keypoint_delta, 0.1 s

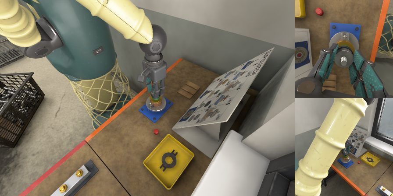R 4 449 393, 1 100 1, -57 0 82, 36. Base. Camera 588, -6 79 61, 100 7 0

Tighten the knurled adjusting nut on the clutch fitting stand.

R501499500472501528526500475 B500500500
